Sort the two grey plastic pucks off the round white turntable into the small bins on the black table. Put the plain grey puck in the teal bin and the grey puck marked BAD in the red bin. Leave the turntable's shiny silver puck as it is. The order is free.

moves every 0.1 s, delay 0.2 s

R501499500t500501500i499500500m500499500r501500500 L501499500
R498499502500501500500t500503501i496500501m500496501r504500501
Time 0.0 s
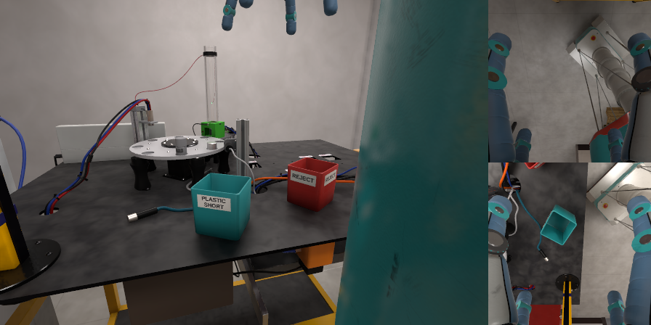C518 R509476339500600500451500413126t500427623i572500623m500572623r428500623e580437339 L426476273500600500550500587126t500573623i573500623m500427623r427500623e418432201

R494499505500502500500t500509503i487500504m500487504r513500504
R490500509500504500500t500502501i497500501m500497501r503500501 L500499499
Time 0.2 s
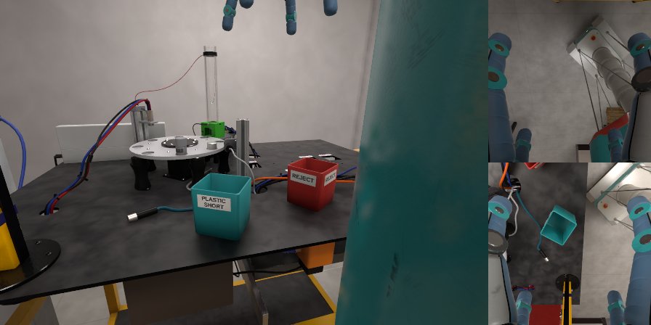C518 R509476339500600500450500413126t500428623i572500623m500572623r428500623e580437339 L426476273500600500550500587126t500573623i573500623m500427623r427500623e418432201

R487501512500505500500t500510502i484500503m500484503r516500503
R484502514500505500500t500499498i502500498m500502498r498500498
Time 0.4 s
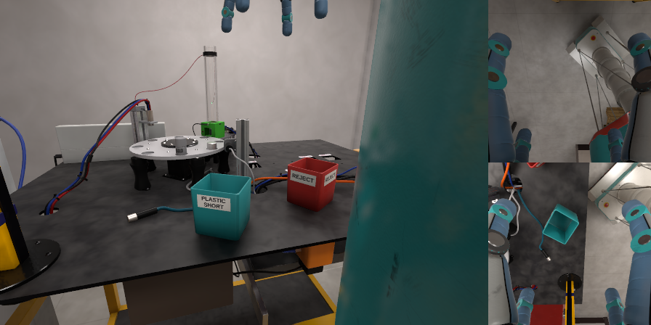C518 R507476341500600500449500414119t500433625i566500625m500566625r434500625e579436338 L426476273500600500550500587126t500573623i573500623m500427623r427500623e418432201

R483502515500506501500t500499498i503500497m500503497r497500497
R481503517500507501500t500499498i505500497m500505497r495500497
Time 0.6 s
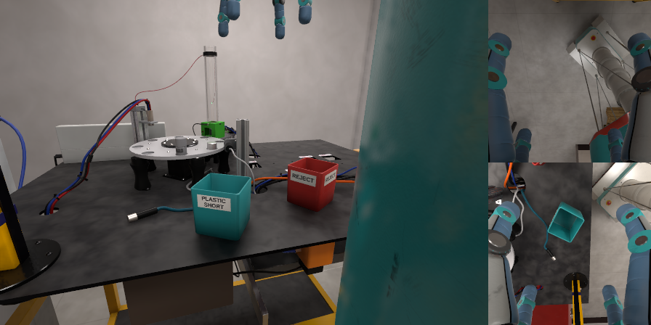C518 R504477344501600500445500416111t500436626i560500626m500560626r440500626e576433337 L426476273500600500550500587126t500573623i573500623m500427623r427500623e418432201

R479504519501507500500t500506501i493500501m500493501r507500501
R478506520501508500500t500517502i477500502m500477502r523500502e474492501
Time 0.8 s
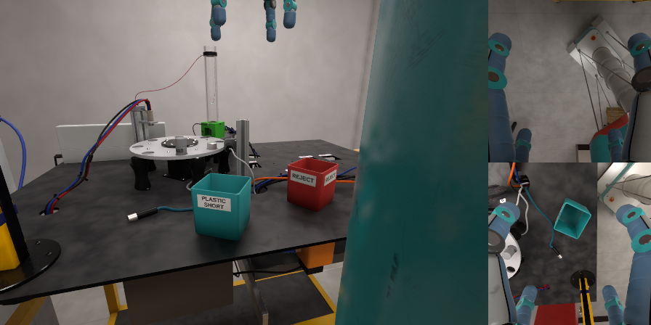C518 R500478347500600499441500419117t500434624i564500624m500564624r436500624e572429335 L426476273500600500550500587126t500573623i573500623m500427623r427500623e418432201

R477507521500508501500t500505500i496500501m500496501r504500501e475501508
R478508522500508501500t500509499i489500500m500489500r511500500e475504510
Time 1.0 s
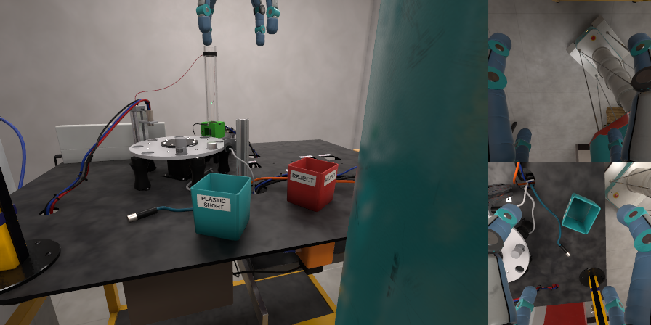C518 R495479351501600500437501422109t500438624i560500625m500560625r440500625e566425334 L426476273500600500550500587126t500573623i573500623m500427623r427500623e418432201

R478509522500508501500t500495498i508500497m500508497r492500497e474505509
R478510521501509500500t500496499i504500498m500504498r496500498e474507510
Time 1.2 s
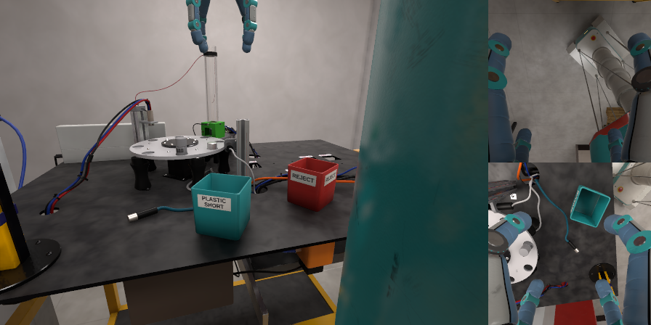C518 R490481356500600500432500427094t500445625i552500626m500552626r448500626e561425336 L426476273500600500550500587126t500573623i573500623m500427623r427500623e418432201

R478511520501509500500t500506500i492500499m500492499r508500499e474510510
R479513520500508501500t500502499i503500499m500503499r497500499e476512509
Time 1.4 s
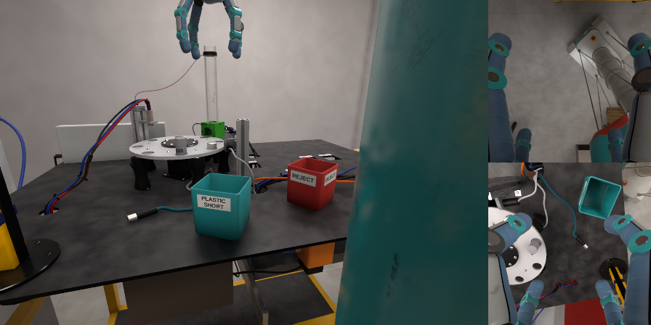C518 R485483361500600499428500431095t500445624i553500625m500553625r447500625e555426337 L426476273500600500550500587126t500573623i573500623m500427623r427500623e418432201

R481514519500508501500t500503499i502500499m500502499r498500499e477512508
R483513517500507501500i503500499m500503499r497500499e477508505
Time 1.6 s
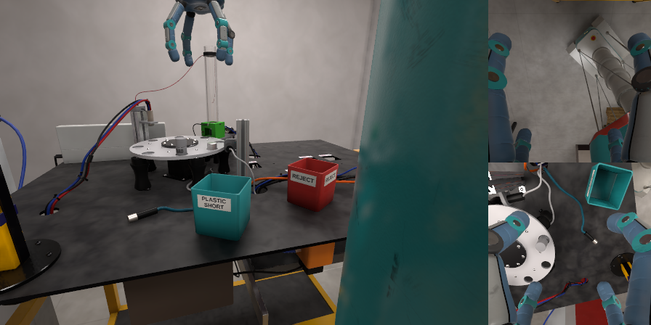C518 R480486366501600500423501436090t500447624i550500624m500550624r450500624e549428340 L426476273500600500550500587126t500573623i573500623m500427623r427500623e418432201

R484513515500507500500i501500499m500501499r499500499e477506502
R486512513501506500500t500503500i496500500m500496500r504500500
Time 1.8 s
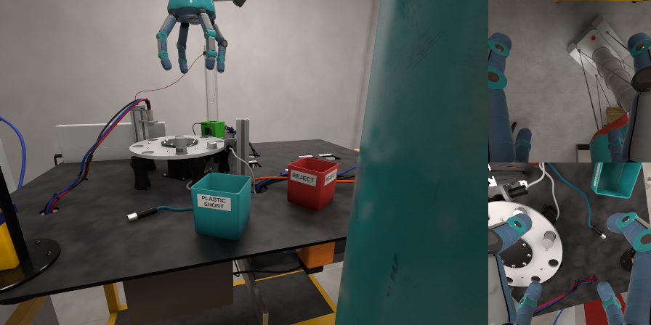C518 R476490370500600500419500441094t500447623i554500624m500554624r446500624e543430341 L426476273500600500550500587126t500573623i573500623m500427623r427500623e418432201

R488511512501506500500t500512500i484500500m500484500r516500500
R490510510500505501500t500502500i497500500m500497500r503500500e487513505
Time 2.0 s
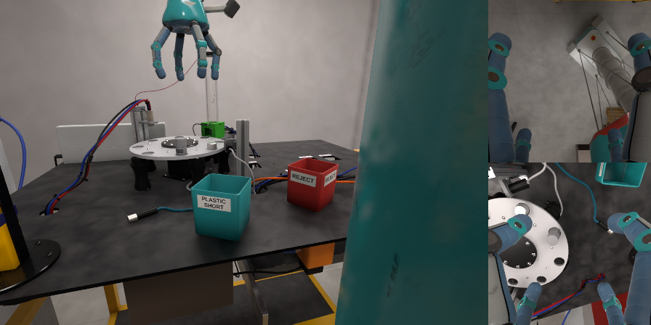C518 R472493373501600499417500445093t500447623i553500623m500553623r447500623e538432342 L426476273500600500550500587126t500573623i573500623m500427623r427500623e418432201

R492508509500504501500t500510500i485500499m500485499r515500499e492516508
R496505506t500497500i504500500m500504500r496500500e496511506
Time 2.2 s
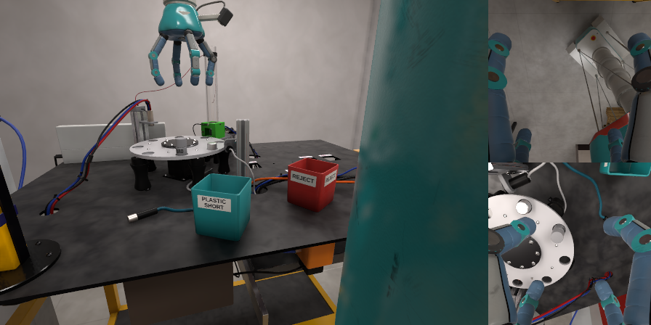C518 R469496376501600500414500449079t500454623i546500623m500546623r454500623e534433342 L426476273500600500550500587126t500573623i573500623m500427623r427500623e418432201

R499501502e499504503
hold
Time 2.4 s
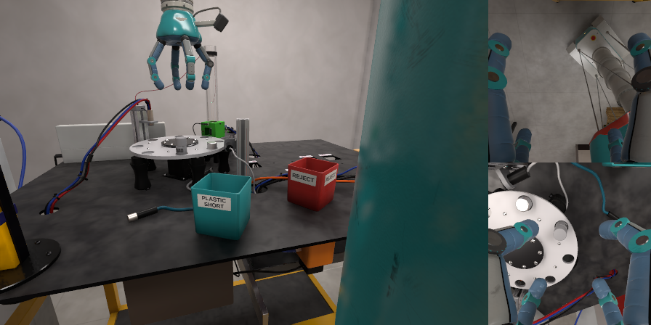C518 R468497378500600499413500451073t500456623i542500623m500542623r458500623e532437344 L426476273500600500550500587126t500573623i573500623m500427623r427500623e418432201

hold
hold
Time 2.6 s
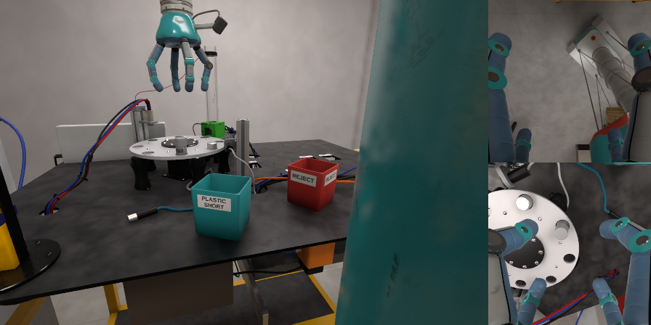C518 R467498378500600500413500451081t500452623i546500624m500546624r454500624e531438344 L426476273500600500550500587126t500573623i573500623m500427623r427500623e418432201

hold
R501498499
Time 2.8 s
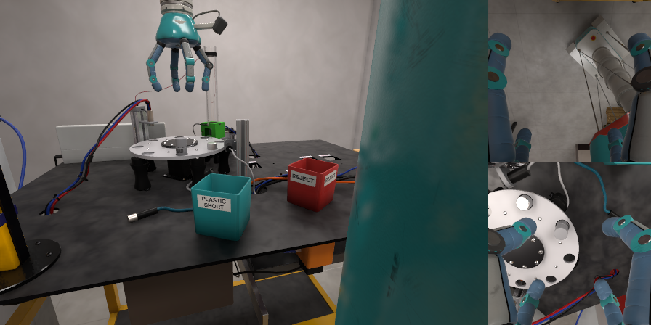C518 R467498378500600500413500451083t500452623i548500623m500548623r452500623e531438344 L426476273500600500550500587126t500573623i573500623m500427623r427500623e418432201

R502497499
hold
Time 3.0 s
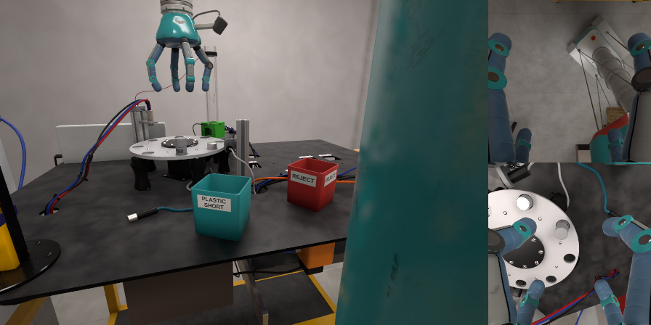C518 R467498378500600500413500451084t500452623i548500623m500548623r452500623e531438344 L426476273500600500550500587126t500573623i573500623m500427623r427500623e418432201

R501498499
hold
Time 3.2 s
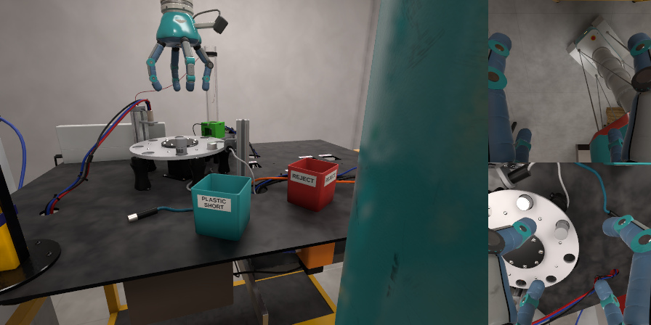C518 R468498378500600500413500451084t500452623i548500623m500548623r452500623e532438344 L426476273500600500550500587126t500573623i573500623m500427623r427500623e418432201

hold
R499502501t500501500i499500500m500499500r501500500
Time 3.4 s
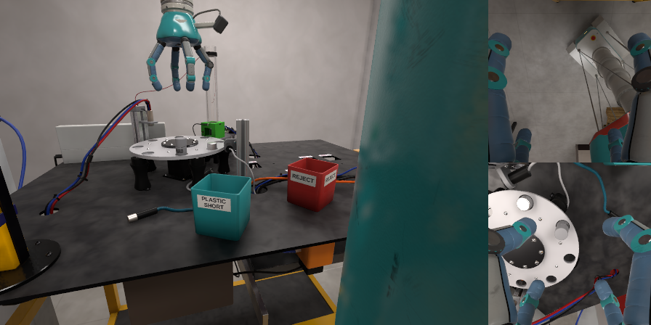C518 R468497378500600500413500451084t500452623i548500623m500548623r452500623e532438344 L426476273500600500550500587126t500573623i573500623m500427623r427500623e418432201

R498505503t500506499i492500499m500492499r508500499e497506502
R497508504t500503500i497500500m500497500r503500500e496510505
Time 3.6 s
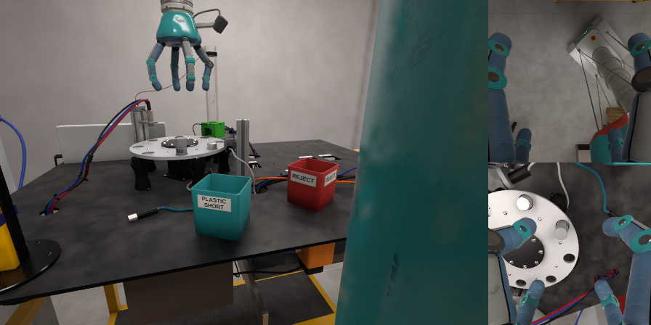C518 R467498378500600500413500451084t500452623i548500623m500548623r452500623e532438344 L426476273500600500550500587126t500573623i573500623m500427623r427500623e418432201

R497510504t500507499i492500499m500492499r508500499e496512506
R497512505t500515498i480500496m500480496r520500496e496513506
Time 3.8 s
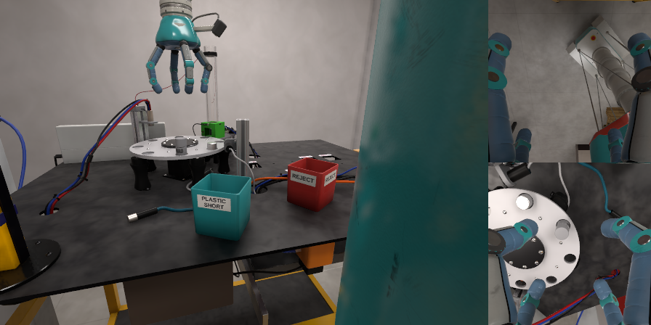C518 R467499379500600500413500451077t500455623i545500623m500545623r455500623e531439345 L426476273500600500550500587126t500573623i573500623m500427623r427500623e418432201

R498511504t500503500i495500500m500495500r505500500e498510504
R499507502t500510499i487500498m500487498r513500498
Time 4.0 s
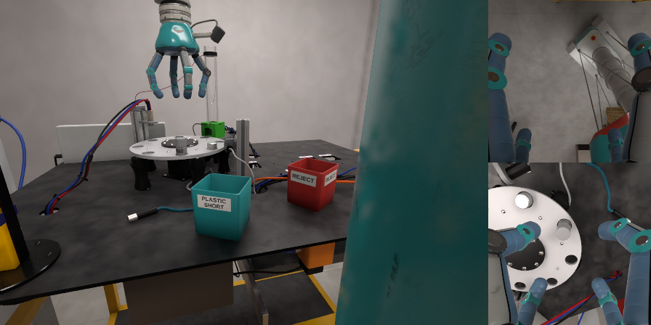C518 R466502380500600500413500451070t500458622i542500623m500542623r458500623e530441346 L426476273500600500550500587126t500573623i573500623m500427623r427500623e418432201

Rt500495502i508500502m500508502r492500502
Rt500496501
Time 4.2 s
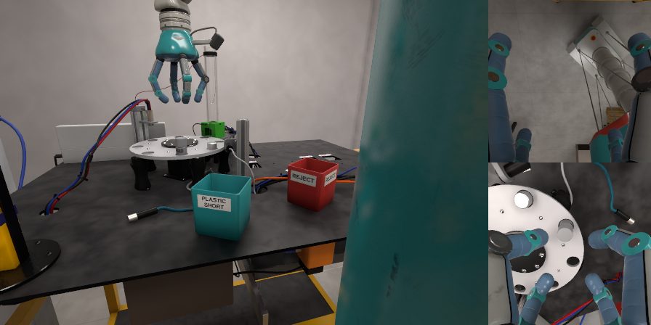C518 R465505381500600500413500451057t500463622i533500622m500533622r467500622e529444347 L426476273500600500550500587126t500573623i573500623m500427623r427500623e418432201

hold
hold
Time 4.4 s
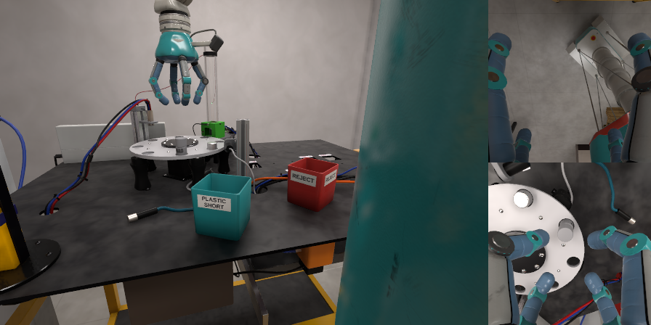C518 R465505381500600500413500451057t500464623i534500622m500534622r466500622e529444347 L426476273500600500550500587126t500573623i573500623m500427623r427500623e418432201

hold
R500499500501501501500i499500500m500499500r501500500
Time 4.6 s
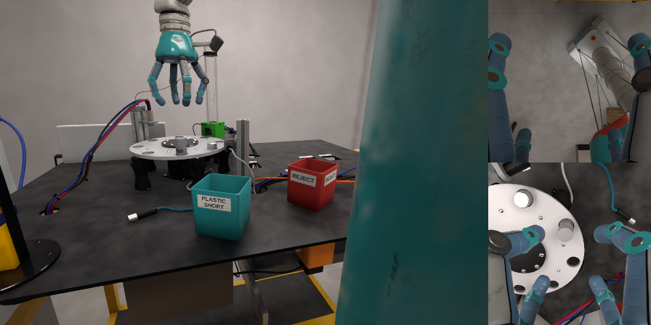C518 R465505381500600500413500451066t500460623i539500623m500539623r461500623e529444347 L426476273500600500550500587126t500573623i573500623m500427623r427500623e418432201

R500499501502501502500t500506499i491500498m500491498r509500498
R499499501502500503500t500503500i496500500m500496500r504500500
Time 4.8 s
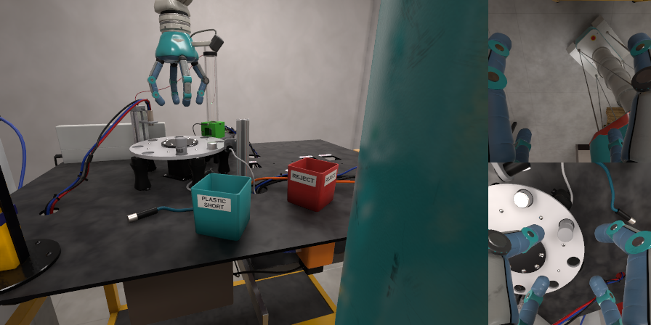C518 R465505381500600500413500451067t500460623i540500623m500540623r460500623e529444347 L426476273500600500550500587126t500573623i573500623m500427623r427500623e418432201

R498499501502500504500t500506499i492500499m500492499r508500499
R498499502502500504500t500514497i481500495m500481495r519500495
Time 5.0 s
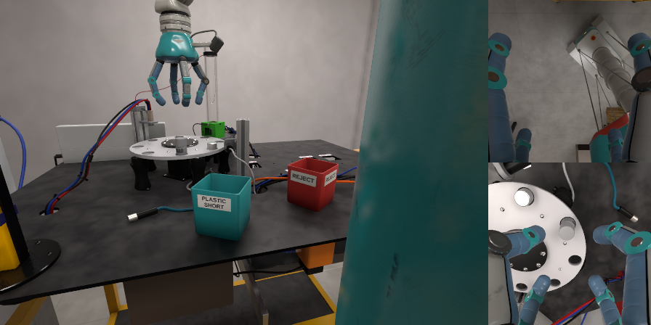C518 R465505381498600502413499451060t500463623i536500623m500536623r464500623e530444347 L426476273500600500550500587126t500573623i573500623m500427623r427500623e418432201

R499499502501500503500t500502500i499500500m500499500r501500500
R499499502501500503500t500505499i492500498m500492498r508500498
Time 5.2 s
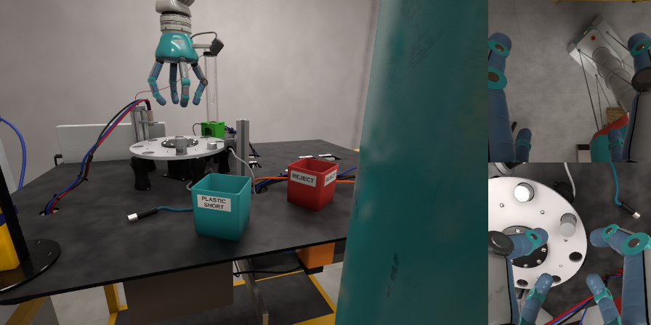C518 R464505382495600503413497451054t500466622i533500622m500533622r467500622e531444347 L426476273500600500550500587126t500573623i573500623m500427623r427500623e418432201

R499499501t500496502i507500503m500507503r493500503
R500499500501500501500i505500502m500505502r495500502
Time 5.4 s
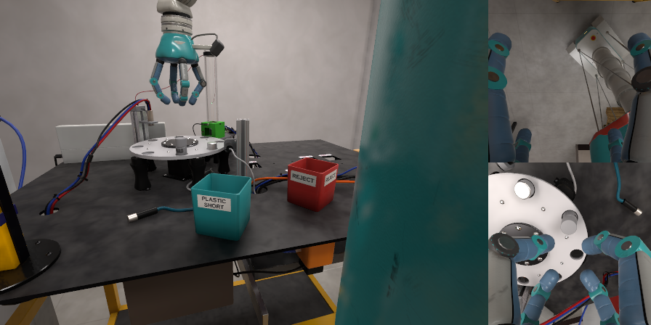C518 R464505382493600504413496451042t500471622i526500621m500526621r474500621e531444348 L426476273500600500550500587126t500573623i573500623m500427623r427500623e418432201

hold
hold
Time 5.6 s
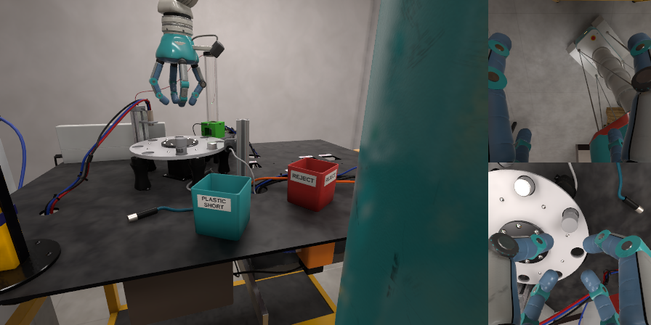C518 R463505383492600504413495451044t500470622i527500622m500527622r473500622e532444348 L426476273500600500550500587126t500573623i573500623m500427623r427500623e418432201

hold
R501503499e496495494 L501503500e497509501
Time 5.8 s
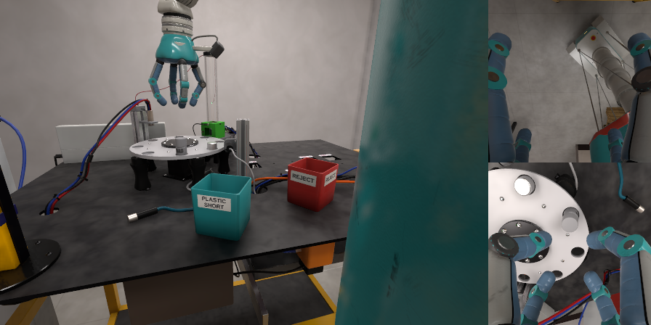C518 R463506383492600505413495451049t500468623i531500623m500531623r469500623e532444348 L426476273500600500550500587126t500573623i573500623m500427623r427500623e418432201

R501511500e494500492 L501511499e495521502
R500518500e496512495 L500519499e494530502
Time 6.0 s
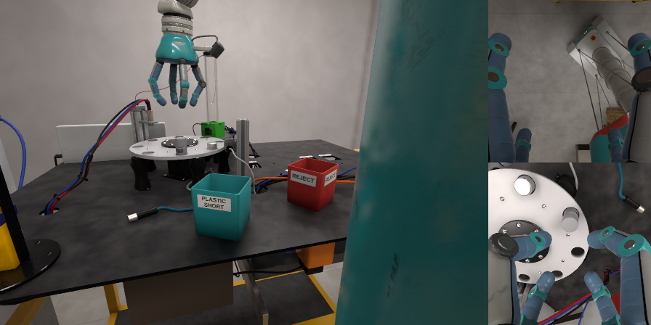C518 R463506383491600505413495451050t500468623i531500623m500531623r469500623e532444348 L426476273500600500550500587126t500573623i573500623m500427623r427500623e418432201

R500524500e499520499 L500524500e494532502
R501524500e500521500 L501524500e494530502
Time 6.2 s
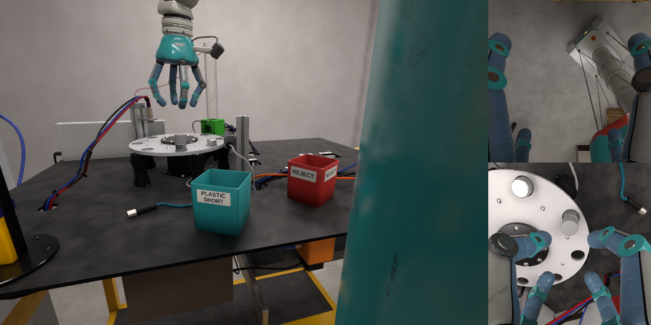C517 R466509379491600505414495450050t500468623i531500623m500531623r469500623e534443344 L430480269500600500549500587126t500573623i573500623m500427623r427500623e422436197

R501521499e500520500 L501520499e496528502
R501519499e500519500 L501519499e497527502
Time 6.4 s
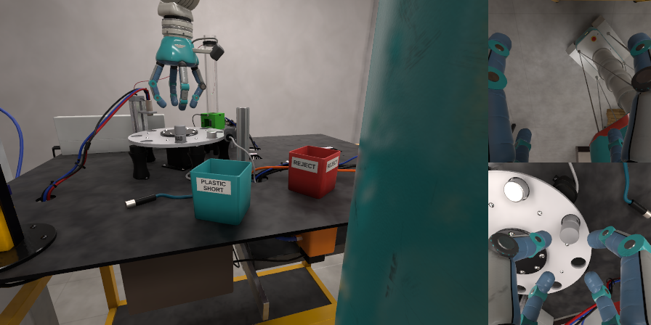C517 R463508382491600505413495451050t500468623i531500623m500531623r469500623e530440345 L425479272500600500550500587126t500573623i573500623m500427623r427500623e415436201

R501518499e500519500 L501519499e497526502
R501516500e500518499 L501517500e497525502
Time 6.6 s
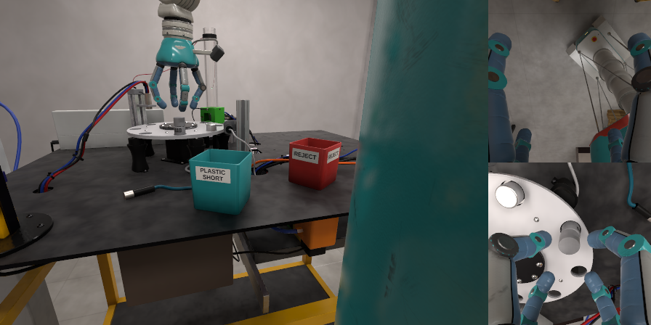C517 R469510379491600505413495451050t500468623i531500623m500531623r469500623e536442342 L432480269500600500550500587126t500573623i573500623m500427623r427500623e421439198

R501511500e501516499 L501511500e499522503
R501503499e501508499 Le499512502
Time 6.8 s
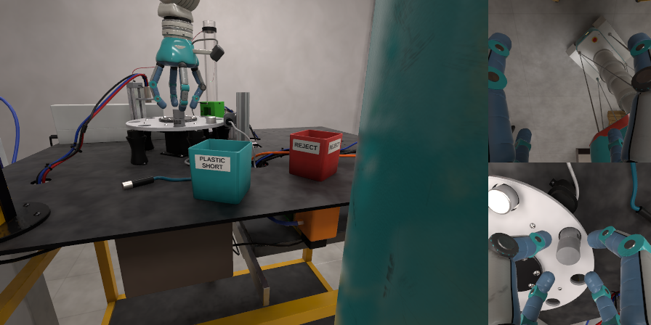C517 R465509380491600505413495451050t500468623i531500623m500531623r469500623e533441343 L428479270500600500549500587126t500573623i573500623m500427623r427500623e417439200

R501498499
hold
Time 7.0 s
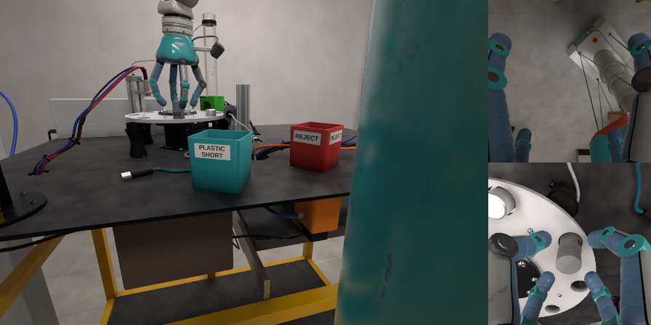C517 R463505380491600505414495450050t500468623i531500623m500531623r469500623e530438344 L427476269500600500548500588126t500573623i573500623m500427623r427500623e416439200

hold
hold
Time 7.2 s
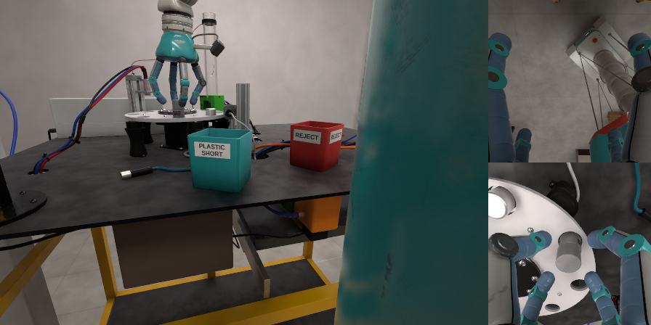C517 R463504380491600505414495450050t500468623i531500623m500531623r469500623e530438344 L427475269500600500548500588126t500573623i573500623m500427623r427500623e416439200

R501500500t500502500i499500500m500499500r501500500
R501501500t500504499i494500499m500494499r506500499
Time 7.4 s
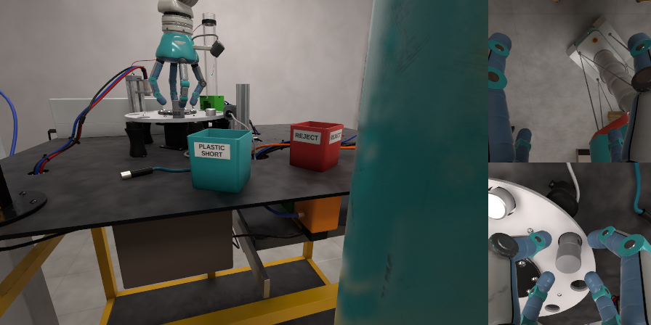C517 R463504380491600505414495450050t500468623i531500623m500531623r469500623e530438344 L427475269500600500548500588126t500573623i573500623m500427623r427500623e416439200

R501502500t500503500i496500500m500496500r504500500
R501502500500499500500t500505500i495500500m500495500r505500500
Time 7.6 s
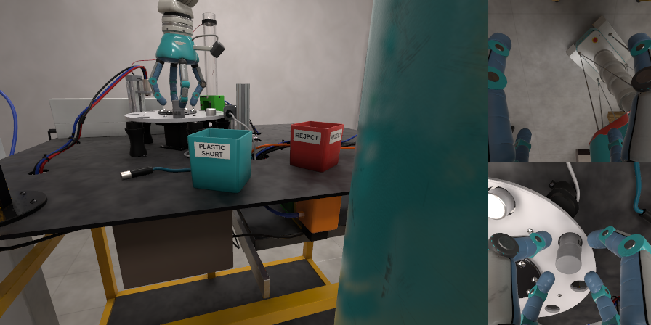C517 R463505380491600505414495450049t500469623i531500623m500531623r469500623e530438344 L427475269500600500548500588126t500573623i573500623m500427623r427500623e416439200

Rm500497500r503500500
Rt500504499i494500498m500494498r506500498
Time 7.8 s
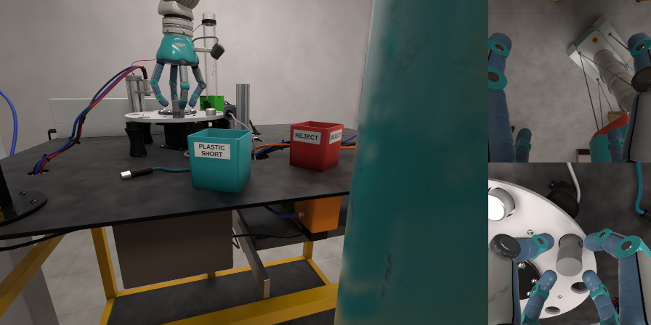C517 R463505380491600505414495450043t500472623i528500623m500528623r472500623e530438344 L427475269500600500548500588126t500573623i573500623m500427623r427500623e416439200

Rt500503500i497500500m500497500r503500500
Rt500504500i496500500m500496500r504500500
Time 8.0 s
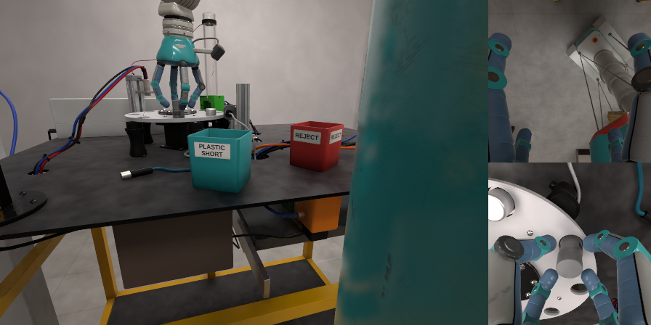C517 R463506380491600504414495449038t500474623i526500623m500526623r474500623e530439344 L427475269500600500548500588126t500573623i573500623m500427623r427500623e416439200

Ri497500501m500497501r503500501
Rt500504500i496500500m500496500r504500500
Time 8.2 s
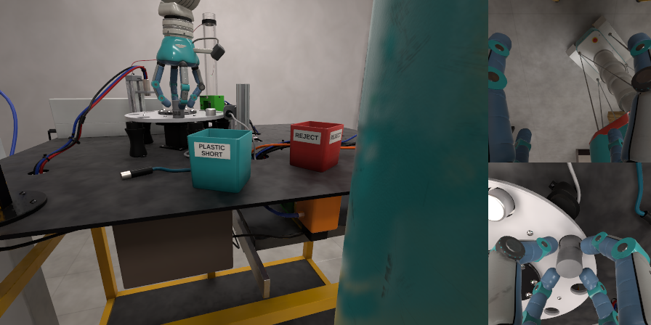C517 R463506380491600504414495449034t500476623i523500622m500523622r477500622e530439344 L427475269500600500548500588126t500573623i573500623m500427623r427500623e416439200

Rt500504500i496500500m500496500r504500500
Rt500504500i495500500m500495500r505500500
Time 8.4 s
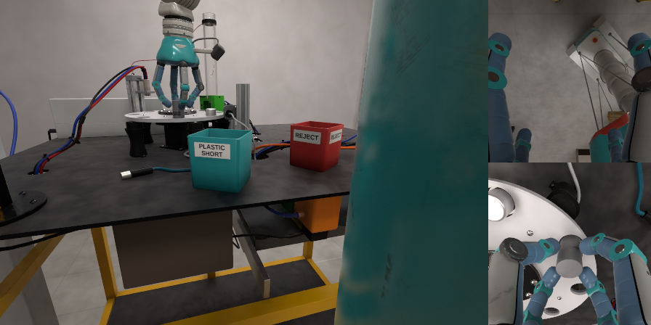C517 R463506380491600504414495449030t500478623i521500623m500521623r479500623e530439344 L427475269500600500548500588126t500573623i573500623m500427623r427500623e416439200

Rt500504500i496500500
Rt500504500i495500500m500495500r505500500
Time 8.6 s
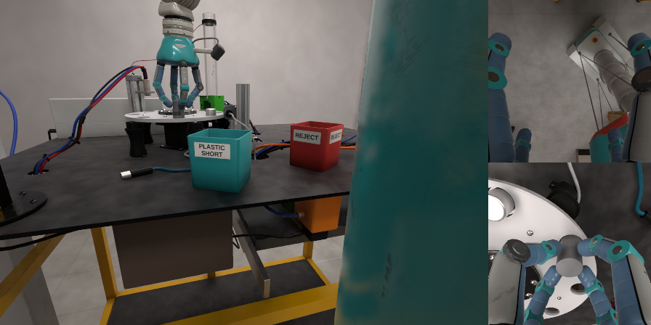C517 R463506380491600504414495449025t500481623i519500623m500519623r481500623e530439344 L427475269500600500548500588126t500573623i573500623m500427623r427500623e416439200

Rt500503498i495500497m500495497r505500497
Rt500507496i488500494m500488494r512500494
